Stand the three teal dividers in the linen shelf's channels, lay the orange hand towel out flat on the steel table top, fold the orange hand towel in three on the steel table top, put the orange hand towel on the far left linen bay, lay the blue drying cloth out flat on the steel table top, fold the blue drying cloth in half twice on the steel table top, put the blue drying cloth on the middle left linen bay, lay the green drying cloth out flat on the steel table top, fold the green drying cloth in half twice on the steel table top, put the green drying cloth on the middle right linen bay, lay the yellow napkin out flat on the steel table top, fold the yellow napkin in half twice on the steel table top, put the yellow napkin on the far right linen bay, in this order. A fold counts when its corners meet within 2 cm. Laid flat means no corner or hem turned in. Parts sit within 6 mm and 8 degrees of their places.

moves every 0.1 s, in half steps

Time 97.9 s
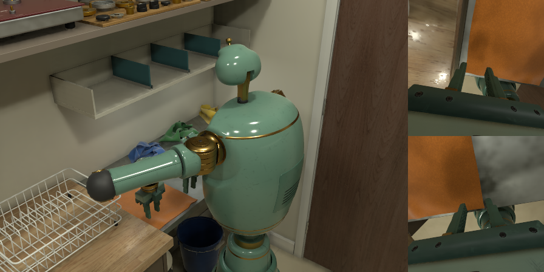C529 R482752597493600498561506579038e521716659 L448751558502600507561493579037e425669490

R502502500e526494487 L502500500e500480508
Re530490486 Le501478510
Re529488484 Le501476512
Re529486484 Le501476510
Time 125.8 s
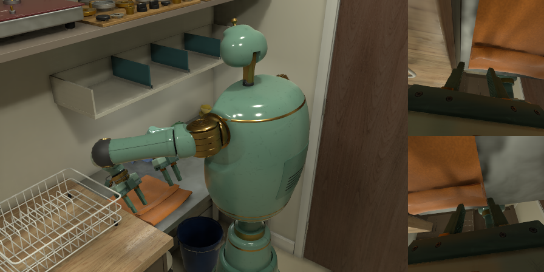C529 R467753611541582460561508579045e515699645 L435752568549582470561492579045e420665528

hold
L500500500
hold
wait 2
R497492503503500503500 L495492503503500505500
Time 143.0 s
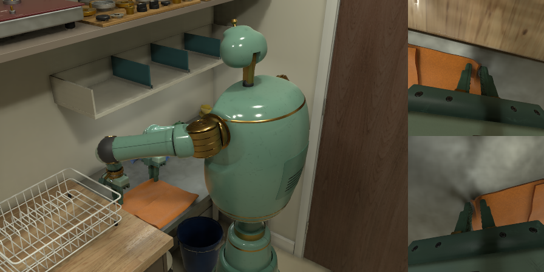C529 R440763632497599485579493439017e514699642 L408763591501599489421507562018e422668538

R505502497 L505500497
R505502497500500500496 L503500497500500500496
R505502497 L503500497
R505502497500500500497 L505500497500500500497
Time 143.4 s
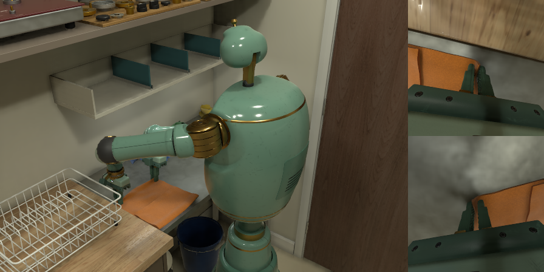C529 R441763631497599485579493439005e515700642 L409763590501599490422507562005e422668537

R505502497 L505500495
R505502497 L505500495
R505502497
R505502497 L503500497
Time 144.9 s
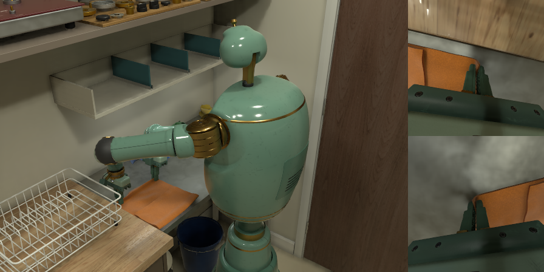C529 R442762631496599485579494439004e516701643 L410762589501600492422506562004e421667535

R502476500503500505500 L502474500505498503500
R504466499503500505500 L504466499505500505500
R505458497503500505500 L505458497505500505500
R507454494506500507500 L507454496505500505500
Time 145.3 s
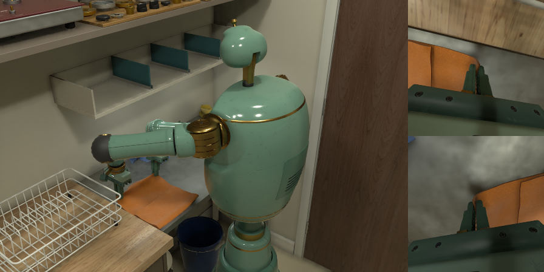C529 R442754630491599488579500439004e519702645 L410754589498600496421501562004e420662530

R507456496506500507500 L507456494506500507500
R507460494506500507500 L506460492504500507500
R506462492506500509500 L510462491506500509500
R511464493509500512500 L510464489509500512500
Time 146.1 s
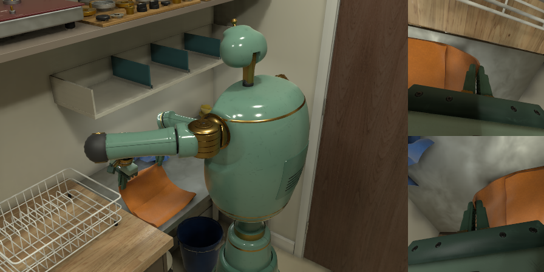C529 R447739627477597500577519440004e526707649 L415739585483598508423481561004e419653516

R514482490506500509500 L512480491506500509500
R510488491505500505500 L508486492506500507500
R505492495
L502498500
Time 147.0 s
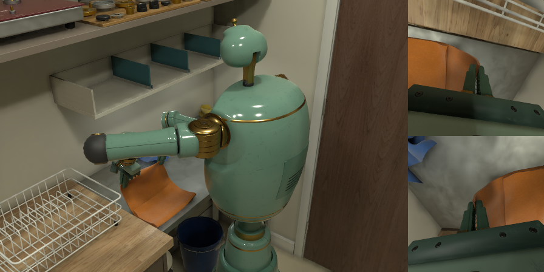C529 R449736625472596504576525440004e528708649 L417736583478597511424476560004e420652512

hold
B491500500
B476500500
B462500500
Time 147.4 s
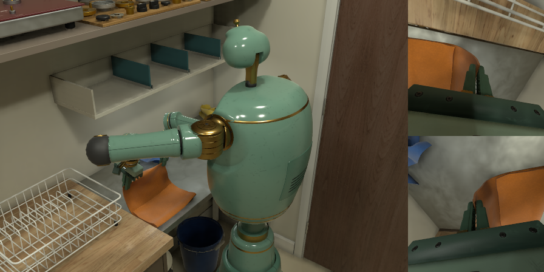C529 R454737622473596503576524440004e531708646 L421737580479597511424476560004e424652510

B453500500
B450500500
L500500500 B455500500
B466500500
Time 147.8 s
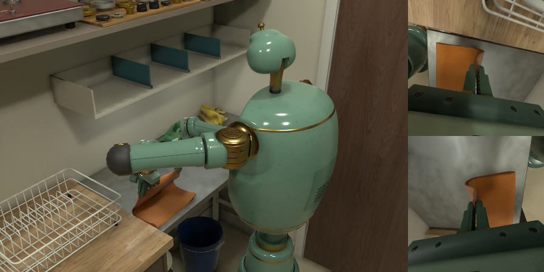C529 R471736609472596504576525440004e547708634 L438736567478597511424476560004e439652497

B482500500
hold
hold
hold
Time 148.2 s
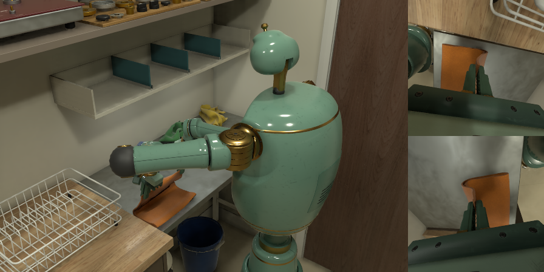C529 R472737608472596504576524440004e551708631 L440736566478597511424476560004e443652494

hold
hold
hold
hold
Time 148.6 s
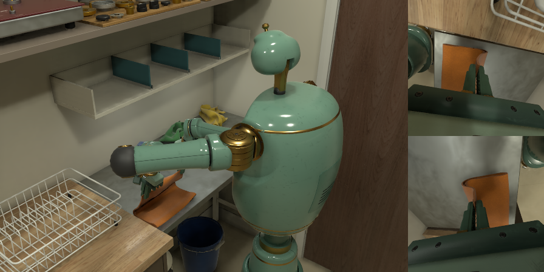C529 R472736607472596504576525440004e551708631 L440736565478597511424476560004e443652494

hold
hold
hold
R505504495503500503500 L505504497503500503500
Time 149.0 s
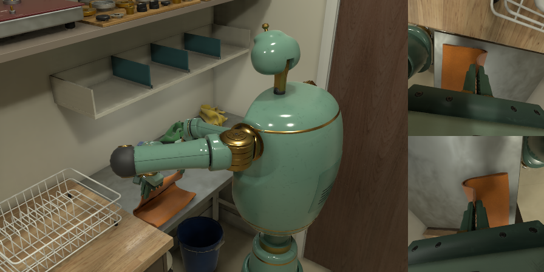C529 R472736607472596504576525440004e551708631 L440736565478597511424476560004e443652494

R510508491503500505500 L509510494504500507500
R517512485506500509500 L514514488506500509500
R520516482509500512500 L519516485509500512500
R522520480512500514500 L522520482512500514500
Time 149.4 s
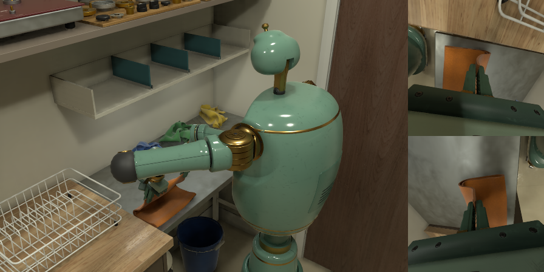C529 R475739605466594508575532442004e555711631 L443739563472595515425468559004e444654492

R522522480512500515500 L520522482512500515500
R520522482512500515500 L519522485513500517500
R518522483512500515500 L517522485513500517500
R519522485514500515500 L515522488512500515500
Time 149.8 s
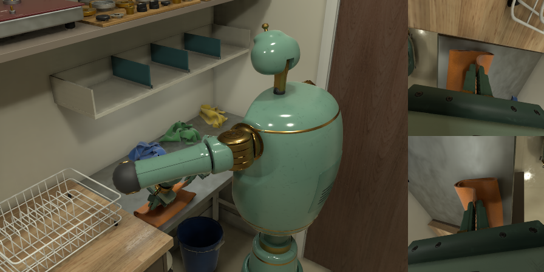C529 R480744600455587518569547446004e562715630 L447745559460588525431453555004e445661487

R518520489514500515500 L514522488512500515500
R514522490509500512500 L514520490512500514500
R512524491507500511500 L515520492511500510500
R511522493507500511500 L510520491509500510500
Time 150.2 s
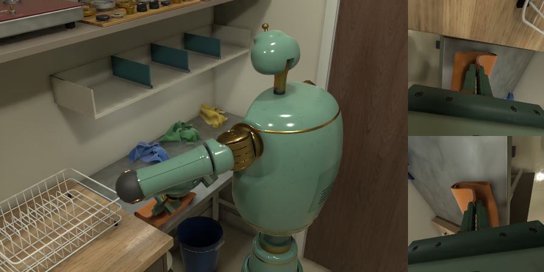C529 R483749598447581524565557449004e567717631 L450749557452582531435443551004e447667485

R511520493506500509500 L508520492507500511500
R509518494506500509500 L508518492506500509500
R507516496506498509500 L507514494506500507500
R505512497506498507500 L505512497505500505500
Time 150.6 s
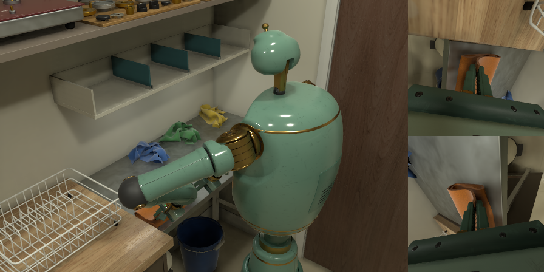C529 R485753597442577527561563453004e569718631 L452753556447578535439437548004e448672484

R505508497 L504508499503500505500
hold
L502500500
hold
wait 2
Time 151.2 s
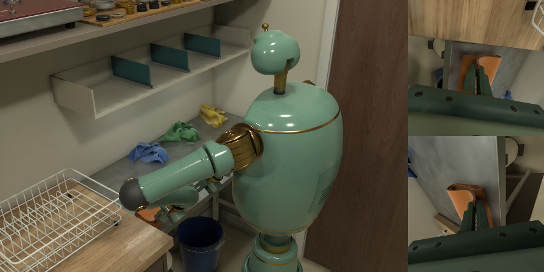C529 R485754597441576528561564453004e570719631 L452754556446576535440436547004e449674485

R499494502 L498494500500500498500
R495486505500502498500 L495488503497500497500
R490478511497502495500 L490480509495500495500e491476506
R486474512494500493500 L486474512494500493500e489470507
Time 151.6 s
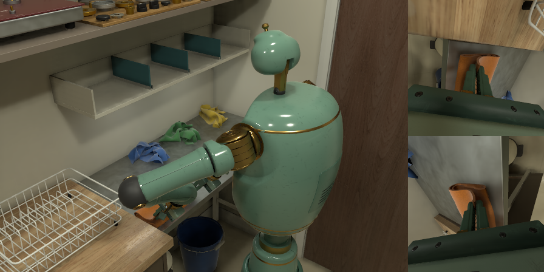C529 R484751598443578527562562452004e569718631 L451752557448578534438438549004e448671485

R485472514494500491500 L483472515494500491500
R482470517494500491500 L479472516494500491500
R478470518491500490500 L477472516492500492500
R478474518491500490500 L478474518491500490500
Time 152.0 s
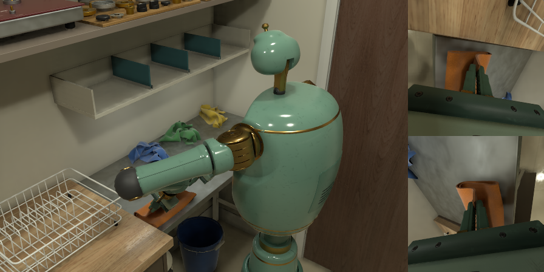C529 R480745602449583523566555449004e565716631 L446746560453583530435445552004e446664486

R478480520491500490500 L478478518491500490500
R478484520491500490500 L478482518491500490500
R476484519494500491500e471480509 L476482521493500489500
R474484519493500489500 L472482522491500490500
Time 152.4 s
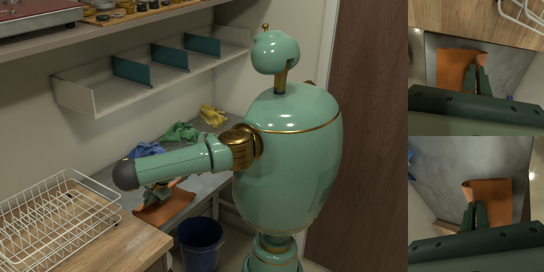C529 R475742605454587518569548446004e559713632 L442742564459588525431452555004e444659489

R472484522491500490500 L472484522491498490500
R471486524491500490500 L475486523491498490500
R471488524491500490500 L473488523491500490500
R472490526492500492500 L473490523493500489500
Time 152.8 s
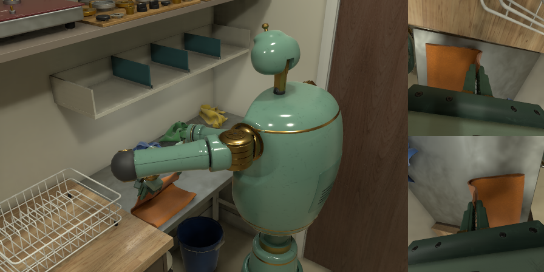C529 R468739611462592512573538443004e552708633 L435739569467593519427462557004e443655495

R471494524492500492500 L473492523493500489500
R473496523493500489500 L471496522492500492500e496486534
R475500523493500489500 L471500522491500490500
R474504521491500490500 L471506522491500490500
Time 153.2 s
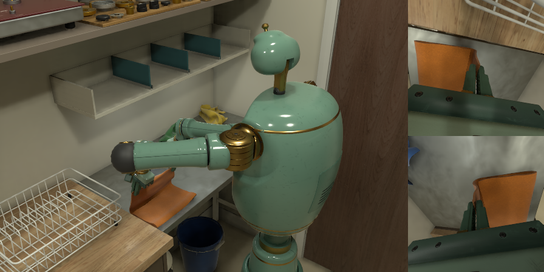C529 R462738616469595507576529441004e546703634 L429738574474596513424472559004e442652502

R474510521491500490500 L472510522491500490500
R476514519491500490500 L476516519493500489500
R478518518492500492500 L478518518493500489500
R479518516494500493500 L480518518494500491500
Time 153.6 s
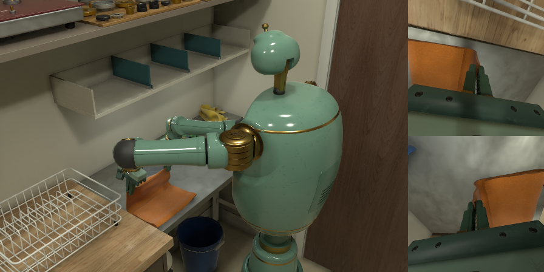C529 R456742620477597500578519440004e540698632 L423742579482598508422481560004e442655510

R483516513494500493500 L485516514495500495500
R488510509 L490510509495500497500
L495504503
R500500500500500500500
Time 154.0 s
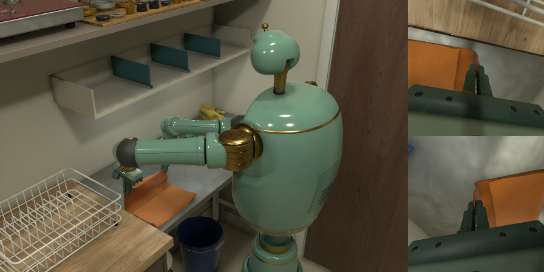C529 R453744622480598498578515439004e537695630 L420744581485599504422486561004e443657515

R502500500
hold
hold
R505494497 L505496497502500500500
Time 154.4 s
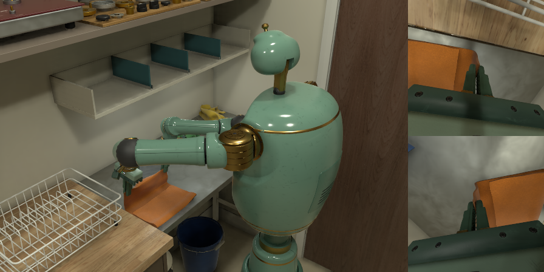C529 R454744622480598498578515439004e537694630 L420744581485599505422486561004e443657515

R509490494502500501500 L510492491502500501500
R514488488503500505500 L515488488503500505500
R519488487506500507500 L519486485504500507500
R523488484506500507500 L523486484506500507500
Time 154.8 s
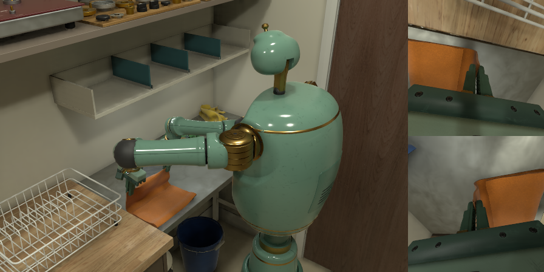C529 R456742620476597501578519440004e540698632 L423742579482598507423481560004e442655511

R523488484506500507500 L522486482506500507500
R522490482506500509500 L524490479506500509500
R524494481506500509500 L524494479509500510500
R524498481509500510500 L522498482509500510500
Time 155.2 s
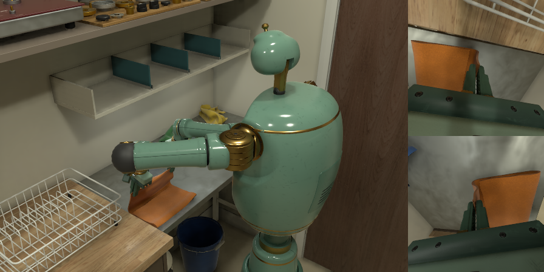C529 R462740616469595506576528441004e546703633 L429740574474596513424472559004e442654503

R524500479509500510500 L522502482509500510500
R524504479509500510500 L524504481509500510500e502502475
R526506481509500510500 L524506479509500512500
R526510481509500512500 L524510479507500513500
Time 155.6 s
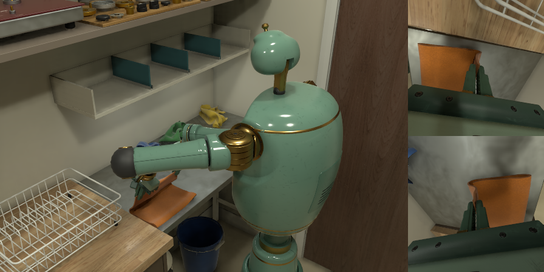C529 R467741612462592512573538443004e552707634 L434741570467592519427462557004e443655497

R524510481509500512500 L524512481509500512500
R522512482509500510500 L523512484509500512500
R520512482509500510500 L523512484509500510500
R519512485509500512500 L518514483509500510500
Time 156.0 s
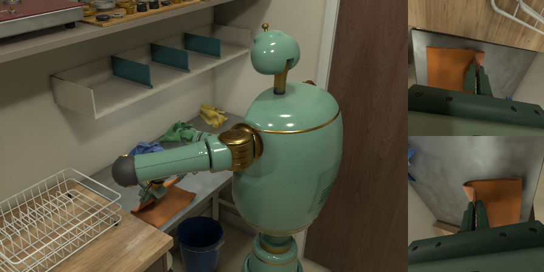C529 R472744608454587518569548446004e557712633 L438744566459588525430453554004e444659493

R519516487509500510500 L516516483509500510500
R517518485509500510500 L517516485509500510500
R515518486509500510500 L517516487507500511500
R515520488507500511500 L515518488507500511500
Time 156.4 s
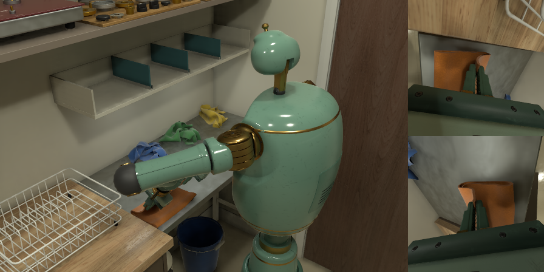C529 R475748605448582523565556449004e562715633 L442748564453583530434444551004e445664490

R514520490507500511500 L516520490509500510500
R513518493508500508500 L514520490509500510500
R511518493508500508500 L512518491506500509500
R508518492506500507500 L509516494506500507500
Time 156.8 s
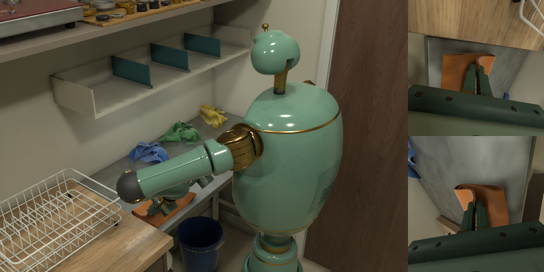C529 R478752603443577527562563452004e566717632 L445752561448578534438438548004e447669488

R508518492504500507500 L509516496506500507500
R509516494503500505500 L508516498504500507500
R507514496503500505500 L506514499503500505500
R506510499503500503500 L503510497503500503500
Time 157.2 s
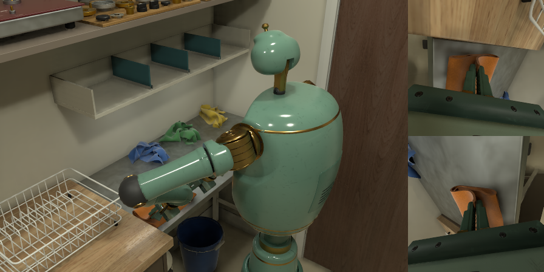C529 R479756602440574529559566454004e568718632 L446755561445575536441434546004e448673488

R504506499503500503500 L503508497
hold
R500500500 L500500500500500502500
L500498500
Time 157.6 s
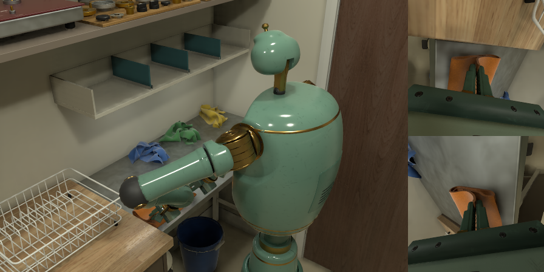C529 R480756602439573530558567454004e569718632 L446756561444574537441433546004e448674488

hold
R500498500500500500515 L500498500500500500514
R502498500500500500505 L501498498500500500505e497494503
R503498497500500500508 L503498497
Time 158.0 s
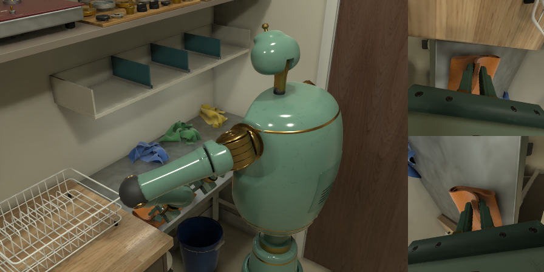C529 R480756602439574530559567454015e569718632 L446756561444574537441433546014e448674489

R505500497 L505498497500500500505
R503498497 L505500497500500500509
L503500497
hold
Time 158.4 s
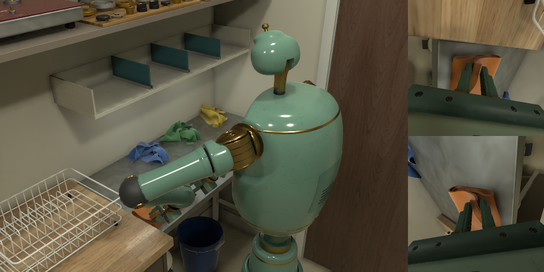C529 R480756602439574530559567454018e569718631 L447756560444574537441433546018e448674488

hold
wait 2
R505498495 L503498495
R510498491500500500505 L508498492500500500505
R514496490 L514496488
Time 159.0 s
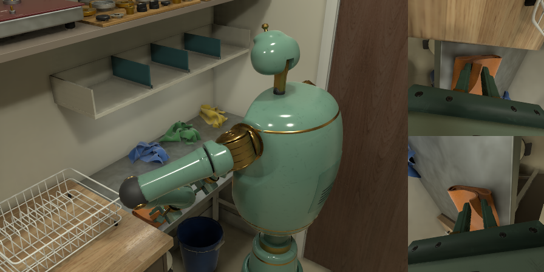C529 R481756601439574530559567454021e570719631 L448756559444574537441433546022e448674488

R518496489 L517494487
R519492487 L519490487
R519488485e507502496 L517488487
R517488487497500497500 L515488488497500497500
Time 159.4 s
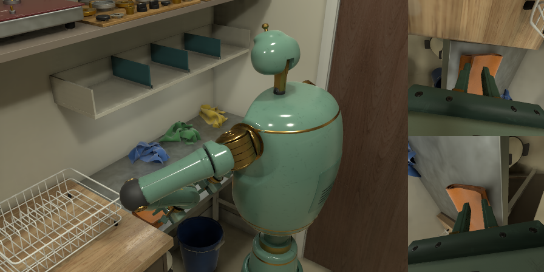C529 R485754598439574530559567454023e572720630 L452754556444575536441433546023e449674485

R514488490494500491504 L514488488494500491503
R512486491490500486500 L514486490490500486500
R510482489487500483503 L513482493487500483500
R508480490485500483500 L511480493485500483503
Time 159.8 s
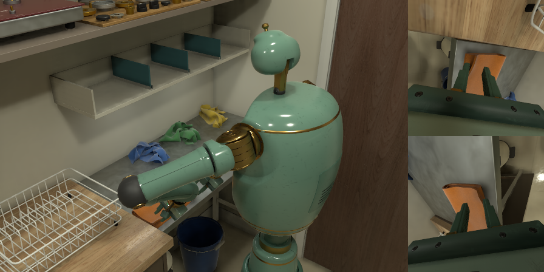C529 R488750595448582523566556449029e572721628 L455750554453583530435444551029e448670483

R507480494488500485500 L509480494488500485504
R505484497491500488500 L505484497491500488500
R503486497494500491500 L504486499494500491500
hold
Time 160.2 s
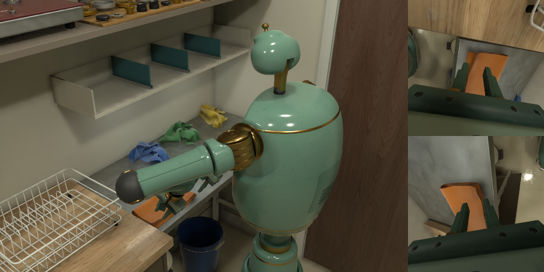C529 R489747595455587518570547446029e571721624 L456747553460588525431453554030e447666483

R500496500500500498504
hold
R500500500500500500497
hold
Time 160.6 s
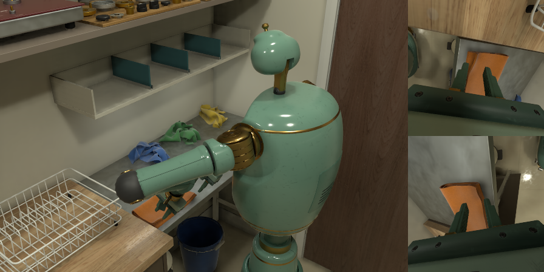C529 R489747595455588518570547446030e570721624 L456747553460588525430453554030e447666483

hold
hold
L489506505491500488504
L480514509484502477500e488472524
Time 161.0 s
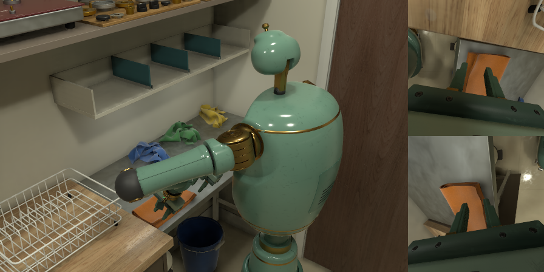C529 R489747595455587518570547446030e570721624 L454748554465591521428459556034e447665484

L476516512483502473500
L482518509483502473500
L489518505485500473500
L493518504485500473500
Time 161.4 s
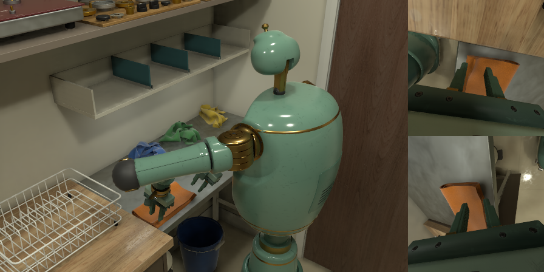C529 R489747595455588518570547446030e570722624 L451753555485598510422482560034e444660490

L497520503488500478500
L500522502493500487500
L502526500
L502526500
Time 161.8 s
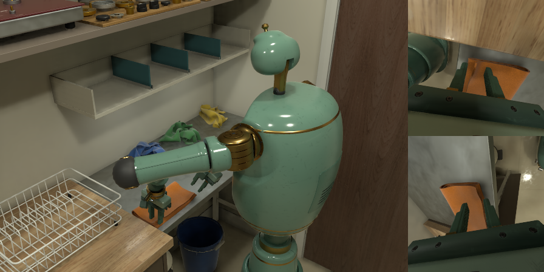C529 R489747595455588518570547446030e570722624 L451758556493600505421491561034e444661494

L500520500
L500514500
L500510500
L502508500
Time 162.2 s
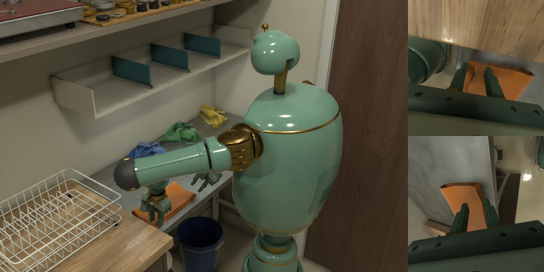C529 R489747595455588518570547446030e570722624 L451761556493600506421491561034e444664495

L502506500
L500504500
hold
hold
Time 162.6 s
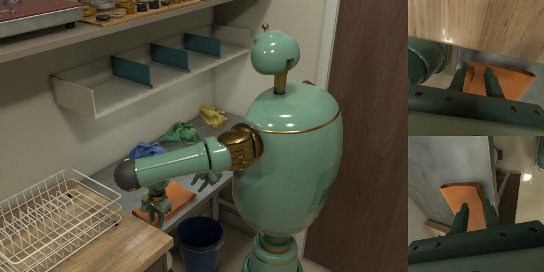C529 R489747595455588518570547446030e570722624 L451762556493600506421491561034e444664495

L502500500500500498497
L504500499500500498495
L503502497
L503502497500500500497
